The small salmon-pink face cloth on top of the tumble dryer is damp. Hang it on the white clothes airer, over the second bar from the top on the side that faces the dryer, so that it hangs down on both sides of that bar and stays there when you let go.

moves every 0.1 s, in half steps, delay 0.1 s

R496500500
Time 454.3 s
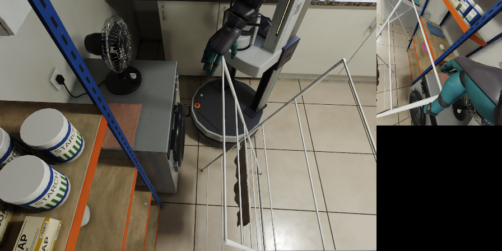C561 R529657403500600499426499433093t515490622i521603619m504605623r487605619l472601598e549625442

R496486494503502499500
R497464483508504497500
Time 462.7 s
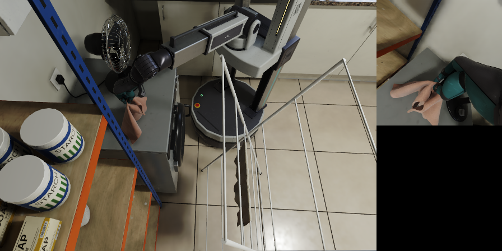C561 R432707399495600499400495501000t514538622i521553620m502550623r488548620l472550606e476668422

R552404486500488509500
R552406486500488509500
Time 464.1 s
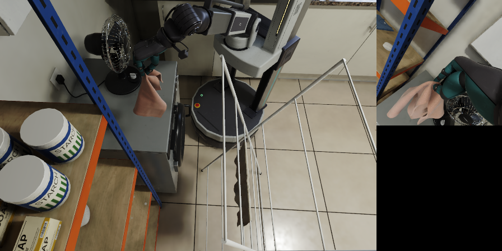C561 R461655392476597495405476479000t515539622i522553621m502550623r488548620l472550606e507628422

hold
hold
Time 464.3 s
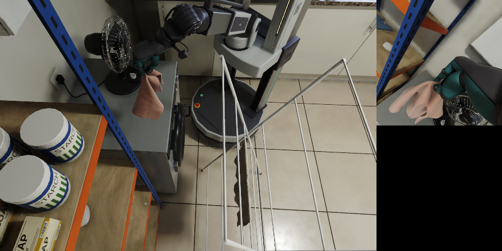C561 R461655392476597495405476479000t515539622i522553621m502550623r488548620l472550606e507628422

R495500502
hold
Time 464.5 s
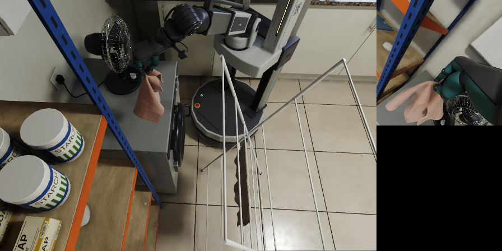C561 R461655392476597495405476479000t515539622i522553621m502550623r488548620l472550606e507628422

hold
hold
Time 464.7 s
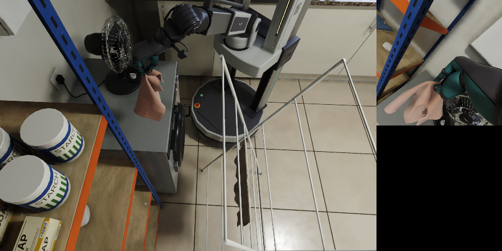C561 R460655392476597495405476479000t515539622i522553621m502550623r488548620l472550606e507628422

hold
hold
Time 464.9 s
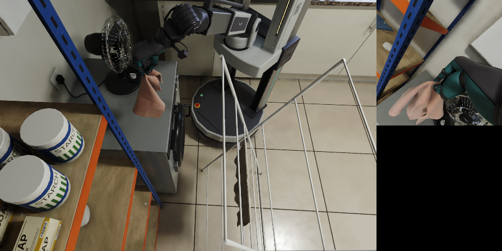C561 R460655392476597495405476479000t515539622i522553621m502550623r488548620l472550606e507628422

hold
hold
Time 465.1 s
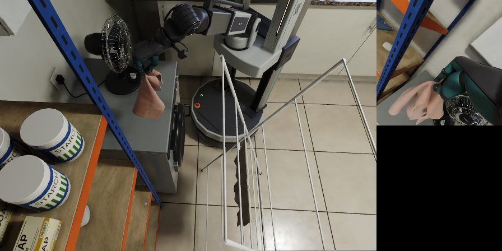C561 R460655392476597495405476479000t515539622i522553621m502550623r488548620l472550606e507628422

hold
hold
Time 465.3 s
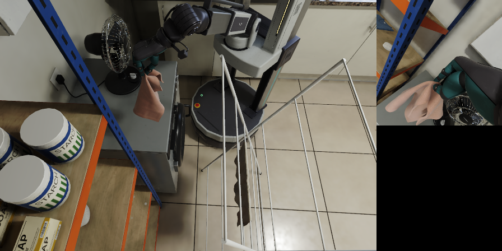C561 R460655392476597495405476479000t515539622i522553621m502550623r488548620l472550606e507628422

hold
hold
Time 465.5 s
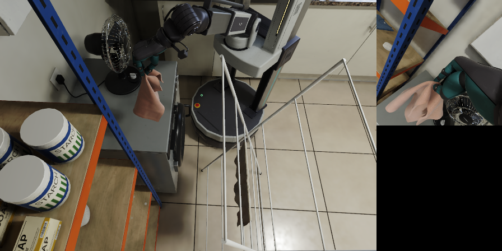C561 R460655392476597495405476479000t515539622i522553621m502550623r488548620l472550606e507628422

hold
hold
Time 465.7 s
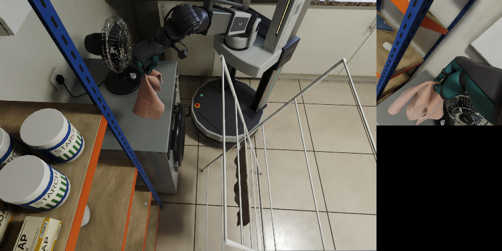C561 R460655392476597495405476479000t515539622i522553621m502550623r488548620l472550606e507628422

hold
hold
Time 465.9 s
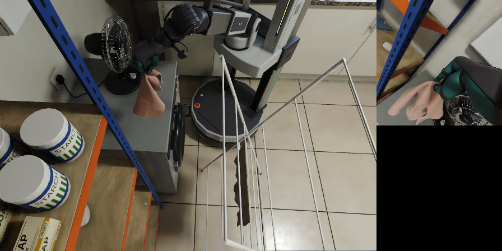C561 R460655392476597495405476479000t515539622i522553621m502550623r488548620l472550606e507628422

hold
hold
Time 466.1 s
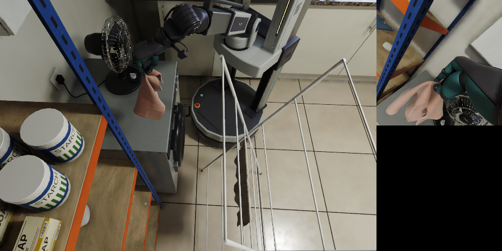C561 R460655392476597495405476479000t515539622i522553621m502550623r488548620l472550606e507628422

R506484496498498504500
R520464492497498510500
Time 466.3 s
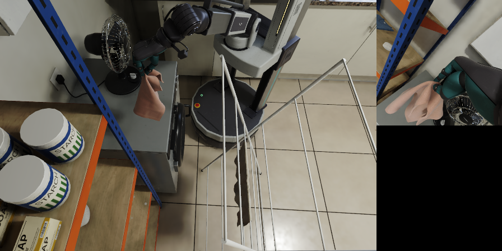C561 R461655392476597495405476479000t515539622i522553621m502550623r488548620l472550606e507628422

R534442486496498516500
R543426481495496520500
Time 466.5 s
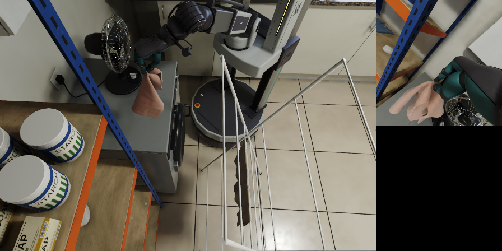C561 R463650391472596493407471479000t515539622i522553621m502550623r488548620l472550606e510626422

R550412481494496521500
R553408480493496523500
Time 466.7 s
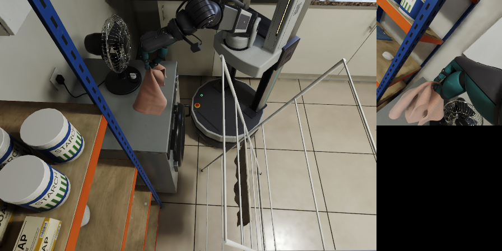C561 R468642388465593491409464478000t515539621i522553621m502550623r488548620l472550606e516622421

R554406478493496523500
R556408477495494524500
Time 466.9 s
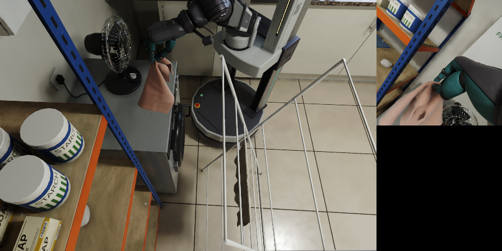C561 R474632386458590488413456478000t515540621i522554621m502551623r488548620l472550606e523616421

R559410476494494526500
R565414474494496526500
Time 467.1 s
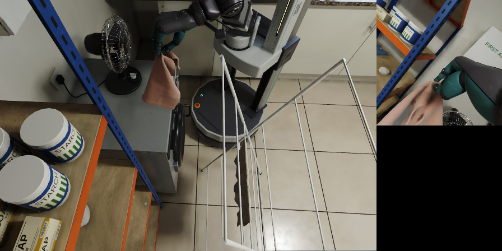C561 R480622384450585486418448477000t515540621i522554621m502551623r488548620l472550606e530611419

R572420473493496523500
R578428474493496523500
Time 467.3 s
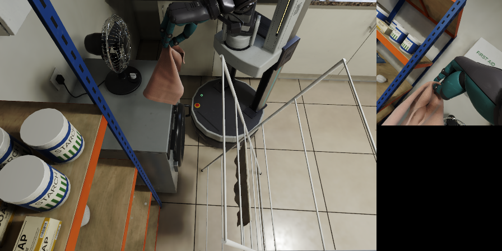C561 R487613381443580483423440478000t515540621i522554621m502551623r488548620l472550606e537607418

R585436474493498523500m504487493
R590446472493498523500
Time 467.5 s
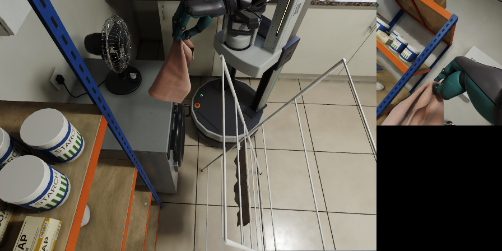C561 R496605378437575480428434478000t515540621i522554621m502551623r488548620l472550606e546604417

R596456470494498521500
R599466472495498520500
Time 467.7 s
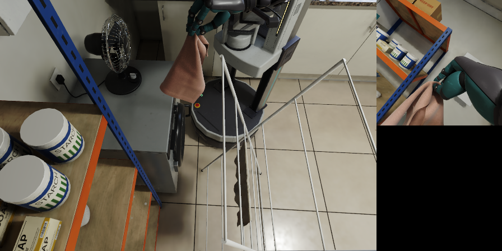C561 R506599376431569478434427480000t515540621i522554621m502551623r488548620l472550606e555603414

R602476471494500517500
R607484471494500517500
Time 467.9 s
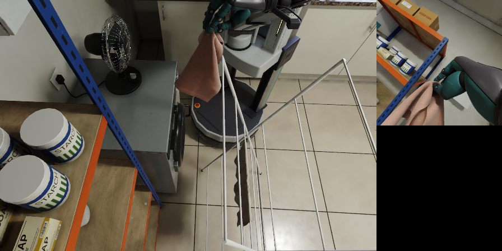C561 R516596373427564476439423481000t515540621i522554621m502551624r488548620l472550606e565602412

R607492471494500517500
R606500473494500517500
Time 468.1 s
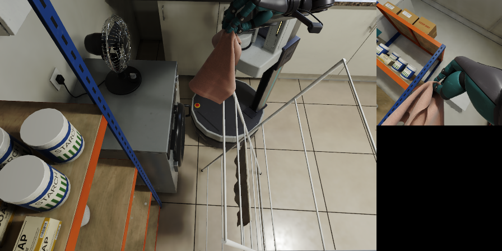C561 R528594370423558475444419483000t515540621i522554621m502551624r488548620l472550606e575604410

R604512472495502518500
R600528470495504520500i497476488
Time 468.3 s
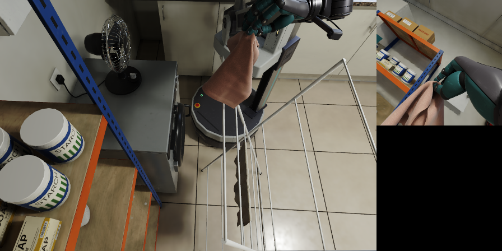C561 R539594367419553474449415485000t515540621i522554621m502551624r488548620l472550606e585606407

R582560470493508523500
R560586474494510526500
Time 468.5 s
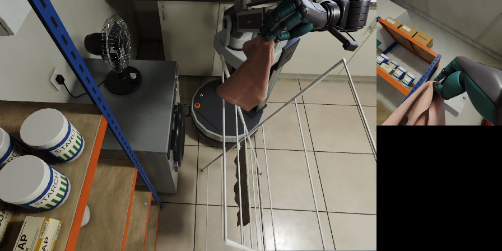C561 R550597364415546474455411488000t515541621i522554621m501551624r488548620l472550606e595611404

R530606481495510524500
R506614488494512521500
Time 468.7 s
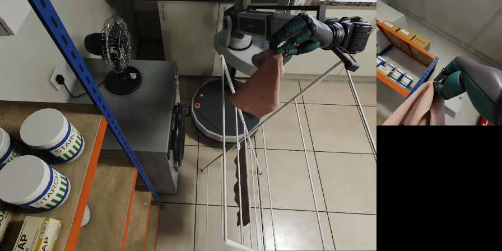C561 R556606362410537477464407492000t515541621i522554621m501551624r488548620l472550606e601623401

R488618492495512520500
R481616493495512518500
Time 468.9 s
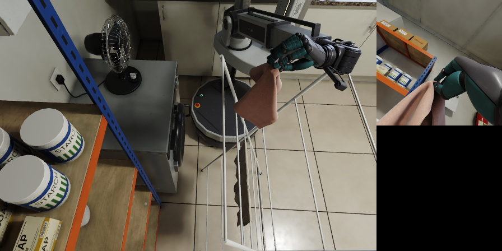C561 R556618361407529480471404496000t515541621i522554621m501551624r488548620l472550606e602638398

R474612494495512518500
R470606494495510515500
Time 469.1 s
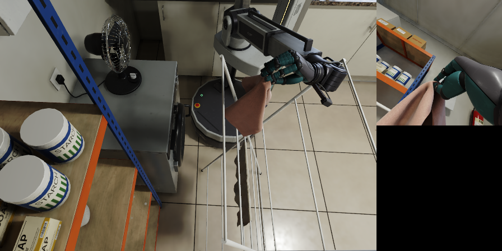C561 R554630360404522483478403499000t515541621i522554621m501551624r488548620l472550606e601652396

R464600495496508512500
R457594496497506510500
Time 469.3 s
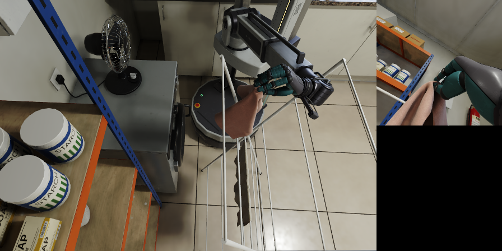C561 R551641360402516486483401501000t515541621i522554621m501551624r488548620l472550606e598664394

R453588496497504510500
R449582499497504510500
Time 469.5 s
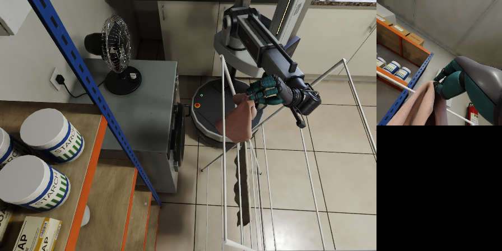C561 R547650359402512487488401502000t515541621i522554621m501551624r488548620l472550606e594675393

R448576501496502507500
R446568500497502505500
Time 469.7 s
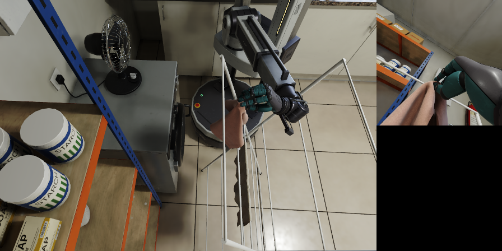C561 R542658359401508489492400504000t515541621i522554621m501551624r488548620l472550606e589684392

R446556500
R448546501499502502500
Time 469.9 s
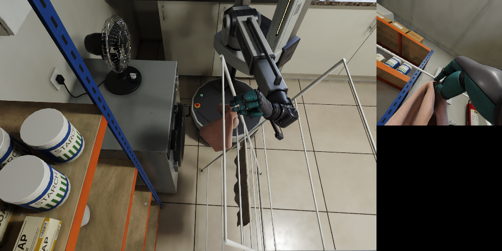C561 R536665359401506489494400505000t515541621i522554621m501551624r488548620l472550606e584692392

R452536502
R456532502
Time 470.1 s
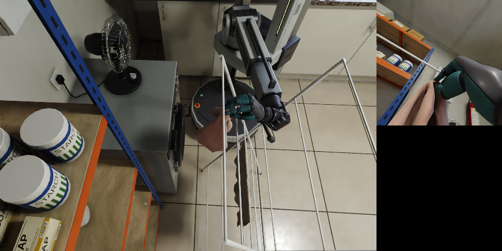C561 R531670359401505489495400505000t515541621i522554621m501551624r488548620l472550606e579696392

R468528502500502496500
R485524499499500488500
